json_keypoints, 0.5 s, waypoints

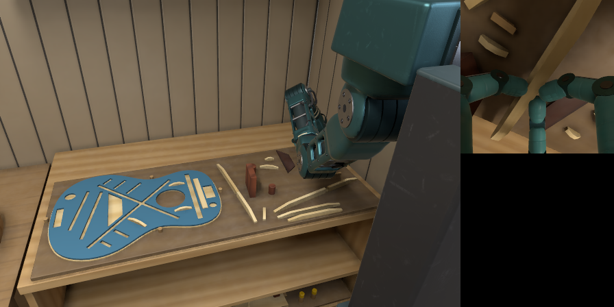R 566 -181 44, 0 0 -100, -12 99 0, 11, tips 0 -20 137, 10 6 134, -9 5 135. Base. Camera -330 361 665, 82 -24 -52, -28 -96 0
{"arm": {"points": [565.5, -180.8, 164.4, 567.6, -196.4, 44.4, 563.9, -165.2, 44.4], "thumb": [0.0, -20.0, 136.8], "index": [9.8, 5.6, 134.1], "middle": [-9.3, 5.4, 135.1]}, "base": [0.0, 0.0, 0.000]}

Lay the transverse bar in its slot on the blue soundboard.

{"arm": {"points": [561.7, -161.8, 182.8, 575.3, -165.5, 63.2, 574.6, -145.5, 64.2], "thumb": [0.0, -10.8, 130.9], "index": [6.8, 1.6, 131.1], "middle": [-6.3, -0.6, 131.1]}, "base": [-0.2, 0.0, 0.000]}
